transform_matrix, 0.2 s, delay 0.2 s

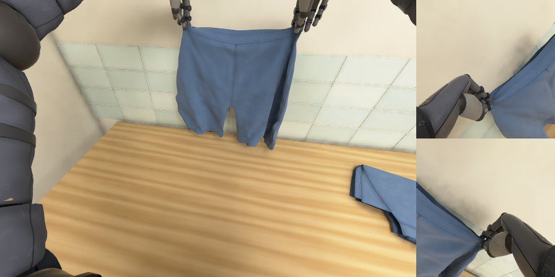R 731 -45 1309, 30 4 -95, 94 12 30, 0, tips 15 39 124, 21 51 126, 3 48 126, -12 47 122, -28 49 109. L 732 284 1309, 30 -8 -95, -92 26 -31, 0, tips 16 -37 123, 22 -50 126, 5 -47 125, -12 -47 122, -28 -49 109. Base. Head 17 41. Camera 132 24 1389, 72 22 -66, 30 -96 0
right matrix: -0.127 0.945 0.303 0.731 0.992 0.121 0.037 -0.045 -0.002 0.305 -0.952 1.309; gripper: 0.000; thumb: 0.015 0.039 0.124; index: 0.021 0.051 0.126; middle: 0.003 0.048 0.126; ring: -0.012 0.047 0.122; little: -0.028 0.049 0.109
left matrix: -0.268 -0.917 0.296 0.732 -0.963 0.257 -0.076 0.284 -0.006 -0.306 -0.952 1.309; gripper: 0.000; thumb: 0.016 -0.037 0.123; index: 0.022 -0.050 0.126; middle: 0.005 -0.047 0.125; ring: -0.012 -0.047 0.122; little: -0.028 -0.049 0.109
base: 0.000 0.000 0.000
head: 0.300 0.722

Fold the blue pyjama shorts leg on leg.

right matrix: -0.096 0.930 0.356 0.739 0.995 0.089 0.036 -0.053 0.002 0.358 -0.934 1.306; thumb: 0.021 0.075 0.104; index: 0.019 0.027 0.114; middle: 0.005 0.037 0.119; little: -0.028 0.048 0.109
left matrix: -0.219 -0.909 0.355 0.748 -0.976 0.206 -0.076 0.277 -0.004 -0.363 -0.932 1.306; thumb: 0.020 -0.071 0.105; index: 0.018 -0.027 0.114; middle: 0.005 -0.036 0.119; little: -0.028 -0.050 0.109
head: 0.300 0.725
